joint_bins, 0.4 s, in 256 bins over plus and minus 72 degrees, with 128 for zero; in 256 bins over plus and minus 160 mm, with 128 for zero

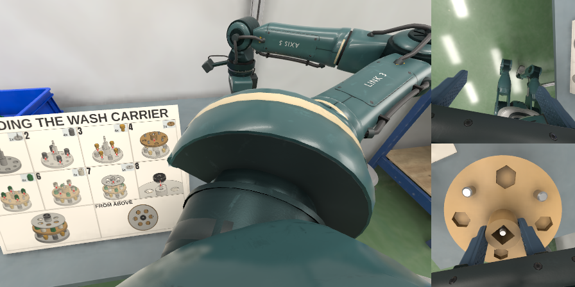R joints 77 133 -75 118 -80 90 -34, 145 -561 164, 0 -1 -100, 34 -94 1, 47. L joints 157 43 -121 99 138 -103 48, 353 220 407, 0 0 -100, 0 -100 0, 110. Torso joints 321. Base. Head -72 42. Camera 55 -80 475, 23 -71 -67, -95 -31 0

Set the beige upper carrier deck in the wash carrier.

130 128 124 129 126 127 128 86 128 128 128 128 128 128 128 255 128 128 128 128 128 128
